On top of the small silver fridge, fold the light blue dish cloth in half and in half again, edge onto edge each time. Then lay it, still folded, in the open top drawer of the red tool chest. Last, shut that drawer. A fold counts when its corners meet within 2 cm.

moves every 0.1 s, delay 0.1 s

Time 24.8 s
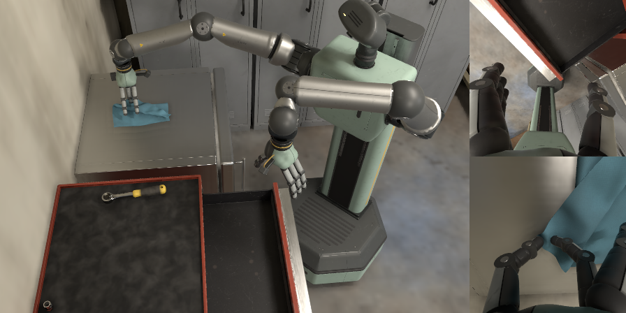C551 R385831604501600497517497401007t500485644i523603629m500511647r477603629e465744601 L522774459500600500424500565126t500576645i523426647m500426647r477426647e597705466

R503502497t500504501m500495500
Rt500504501m500495500
Rt500504501m500495500
Rt500499500m500494499
Rm500493499
Rt500506497i500498501m500490495r500499501
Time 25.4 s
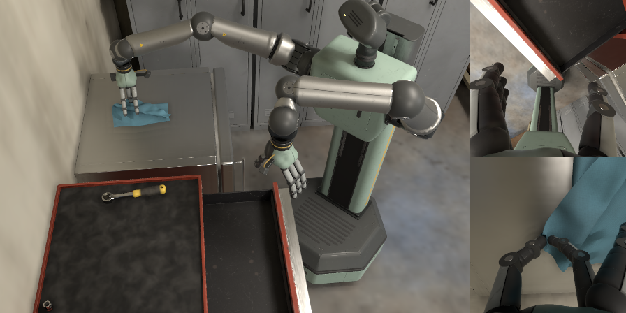C551 R385831603500600497517497401000t500489645i523603629m500507648r477603629e465744601 L522774459500600500424500565126t500576645i523426647m500426647r477426647e597705466

R502503500t500513495i500494505m500483491r500494505
Rt500518492i500494505m500477486
Rt500517493i500494505r500494505
Ri500494505r500494505
Ri500493505r500494505
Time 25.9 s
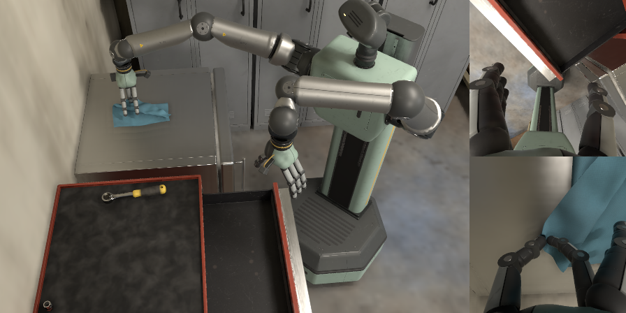C551 R385831603501600496517496401000t500488645i523597634m500506647r477597633e465744601 L522774459500600500424500565126t500576645i523426647m500426647r477426647e597705466

Ri500493504r500493505
Ri500493504r500493504
Ri500493504r500496503
Ri500493504r500495503
Ri500493504r500495503
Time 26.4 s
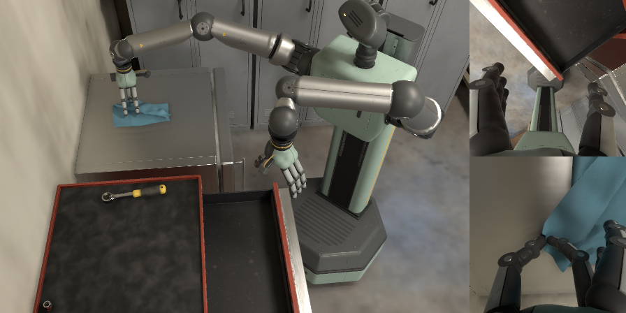C551 R385831603501600497517496401000t500489645i523587640m500506647r477588640e465744601 L522774459500600500424500565126t500576645i523426647m500426647r477426647e597705466

Ri500493504r500498501
Rr500498501
Rr500498501
hold
hold
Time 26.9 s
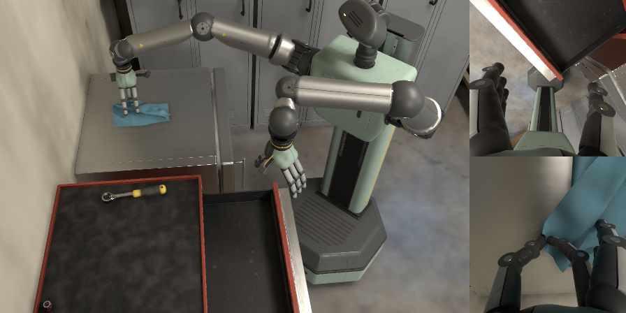C551 R385831603501600497517497401000t500489645i523578645m500506647r477582643e465744601 L522774459500600500424500565126t500576645i523426647m500426647r477426647e597705466

Rr500498501
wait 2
R502494497499502500500r500499500
R500482492499506500500
R499475486499511501500r500499500
R499476483499515502500r500497501
R498482482499517502500
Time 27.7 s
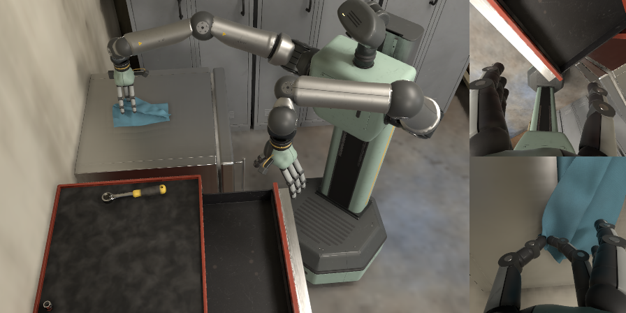C551 R384825599500600496508496400000t500489645i523578645m500506647r477581644e466741599 L521775459500600500424500565126t500576645i523426647m500426647r477426647e597705466

R497488481499517502500
R497493480499517501500
R497496480498518501500
R497498480498518502500
R497502481499517502500
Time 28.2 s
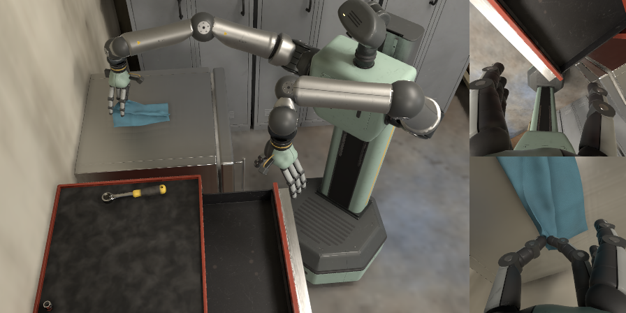C551 R382820589495600494475493403000t500489645i523578645m500506647r477578645e465740595 L522774459500600500424500565126t500576645i523426647m500426647r477426647e597705466

R497507479499516502500
R496512477499515502500
R497515480499510501500
R498517486499504501500
R500512493e498506496
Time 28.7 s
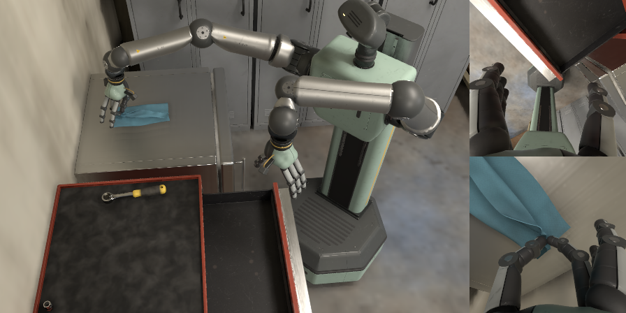C551 R379826577491599495449491414000t500489645i523578645m500506647r477578645e464745590 L522774459500600500424500565126t500576645i523426647m500426647r477426647e597705466

Re499503498
R502498500
hold
hold
hold
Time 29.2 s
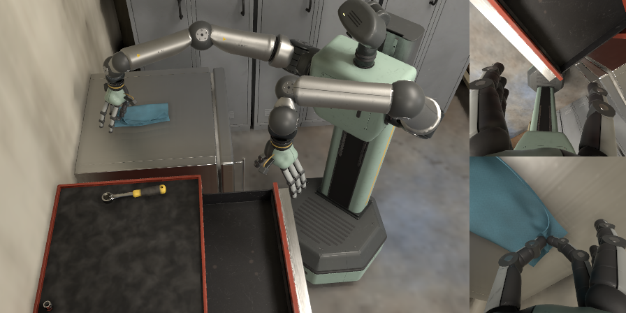C551 R378828576490599494449490415000t500489645i523578645m500506647r477578645e463745590 L522774459500600500424500565126t500576645i523426647m500426647r477426647e597704466

R502499500500501500500
hold
hold
hold
hold
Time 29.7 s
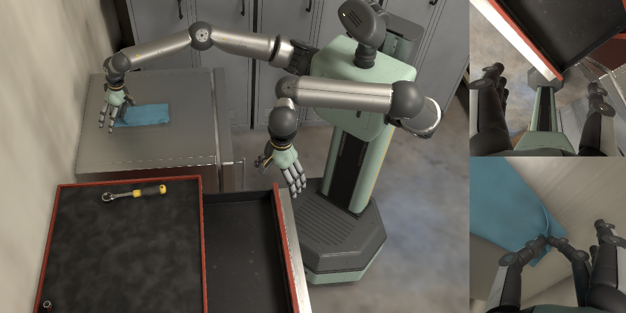C551 R378828575490599494448490415000t500489645i523578645m500506647r477578645e463746590 L522774459500600500424500565126t500576645i523426647m500426647r477426647e597705466

hold
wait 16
R504497497
R505496494
R504497495
hold
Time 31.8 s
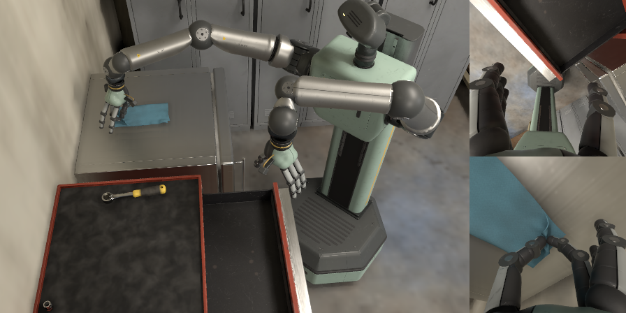C551 R379828574490599494448490415000t500489645i523578645m500506647r477578645e464745590 L522774459500600500424500565126t500576645i523426647m500426647r477426647e597705466

hold
hold
R502497501
R502495501501499500500
hold
hold
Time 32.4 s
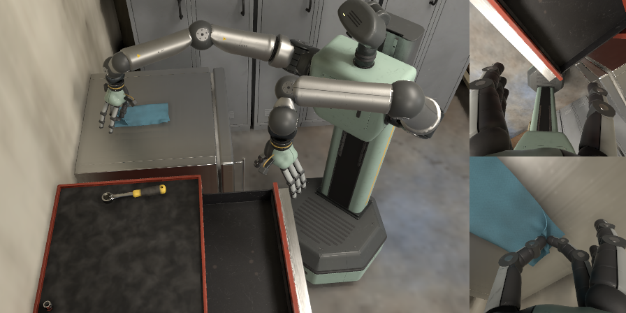C551 R379827574490599495449491414000t500489645i523578645m500506647r477578645e464744589 L522774459500600500424500565126t500576645i523426647m500426647r477426647e597705466

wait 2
R502498500
R502498500i500500499m500477487
Rt500508495i500507496m500487492r500506497
Rt500492499i500514492m500507498r500516491
Rt500482500i500519489m500521500r500518489
Rt500479501i500516489m500524501
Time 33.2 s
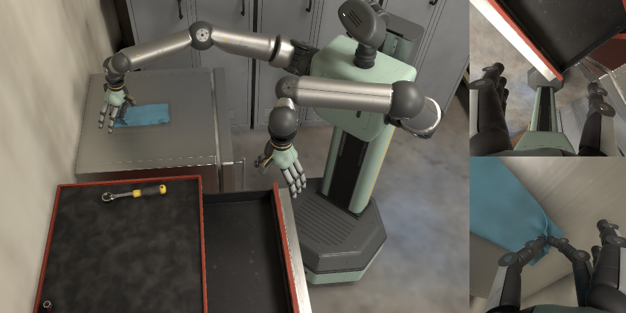C551 R379827574490599495449491414000t500489644i523583642m500506646r477584642e464744589 L522774459500600500424500565126t500576645i523426647m500426647r477426647e597705466

Rt500484501i500513490r500511492
Rt500492500m500509500r500508494
hold
Rr500502498
hold
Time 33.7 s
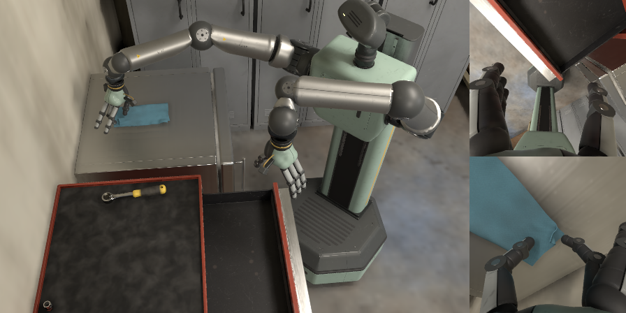C551 R379827574490599495449491414042t500469645i523602629m500529647r477602630e464744589 L522774459500600500424500565126t500576645i523426647m500426647r477426647e597705466

R502496500
R502483499500501501500
R503471499500503500500
R507474501500508499500
R512486503500514499500
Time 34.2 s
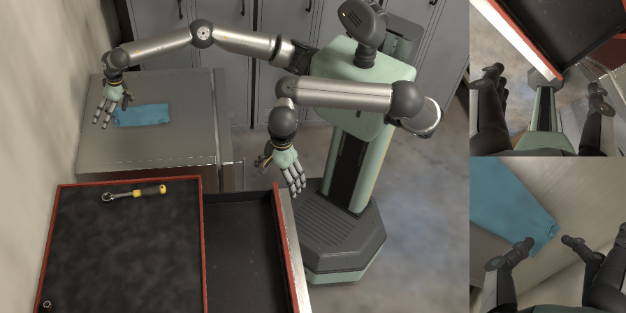C551 R380818573490599496444491418043t500469645i523603629m500529647r477603629e465741587 L522774459500600500424500565126t500576645i523426647m500426647r477426647e597704466

R514495506499517499500
R514498508499517498500
R514499507500517498500e502496509
R515499506500517498500e503493509
R515498506500517498500e504493509
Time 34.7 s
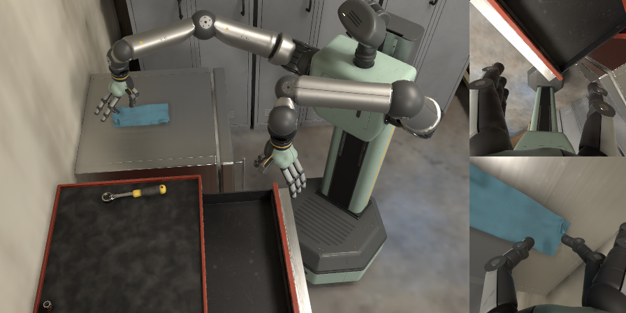C551 R386817577492600498420492440043t500469645i523603629m500529647r477603629e467737596 L522774459500600500424500565126t500576645i523426647m500426647r477426647e597705466

R514499507500517498500e504495509
R514499506499516498500
R514499506499517498500
R513499507500517498500e504497508
R513499506500515498500e504494505
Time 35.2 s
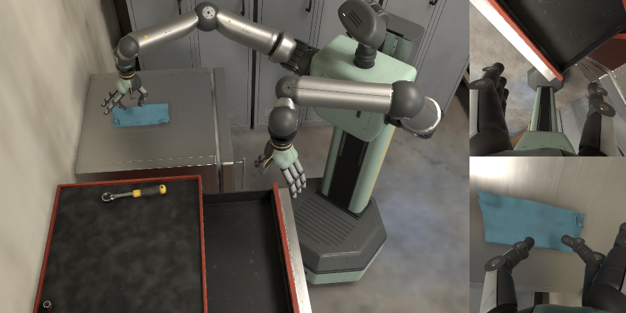C551 R392818580495600499406494466043t500469645i523603629m500529647r477603629e468735602 L522774459500600500424500565126t500576645i523426647m500426647r477426647e597705466

R511502504500512499500e503497505
R509505503500509499500e501501504
R505504503e499502500
R502501501500501500500e499501498
hold
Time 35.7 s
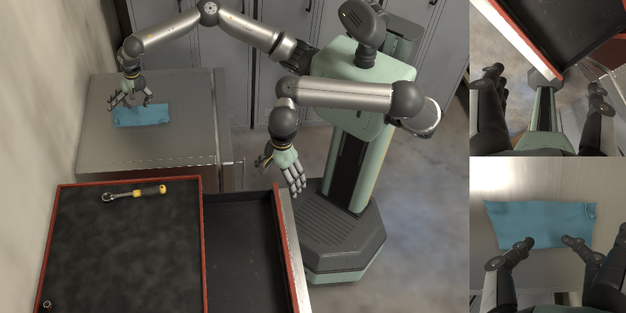C551 R396820582496600500402496482043t500469645i523603629m500529647r477603629e470733606 L522774459500600500424500565126t500576645i523426647m500426647r477426647e597705466

hold
R488508503500500498500
R475517505500500497500
R474522499501500498500
R480519491500500499500
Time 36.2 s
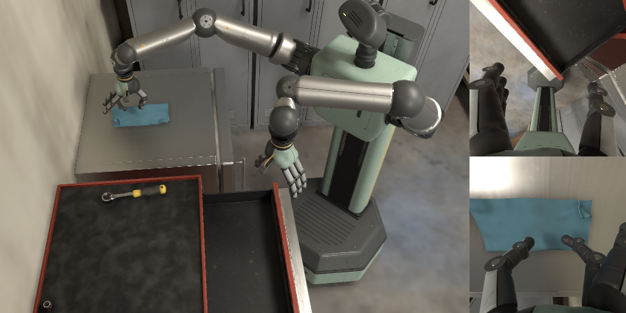C551 R389825583499600500402499482043t500469645i523603629m500529647r477603629e467738597 L522774459500600500424500565126t500576645i523426647m500426647r477426647e597705466

R488510485e494518471
R495502482e498507481
R499499481500500501500e500502483
R498500482e500504484
R497500483e499507486
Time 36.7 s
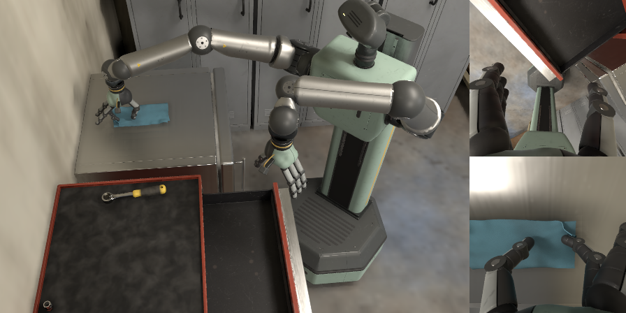C551 R383829574500600500402500482043t500469645i523603629m500529647r477603629e464745583 L522774459500600500424500565126t500576645i523426647m500426647r477426647e597704466

R497497486e499507487
R502486492e501497494
R509478501e504484505
R522479517500500502500
R532486530500500503500
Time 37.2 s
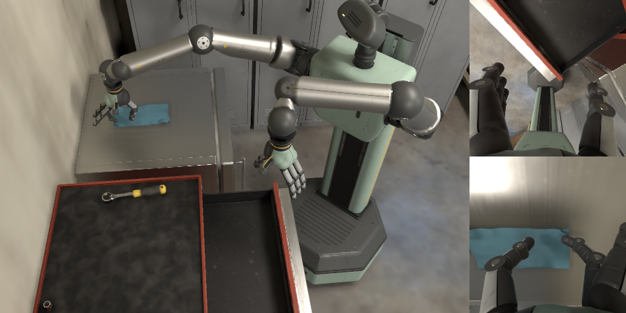C551 R386823572499600500402499482043t500469645i523603629m500529647r477603629e466737585 L522775459500600500424500565126t500576645i523426647m500426647r477426647e597704466

R533491530499500502500
R526494524499500501500
R515497513
R505499503501500500500
hold
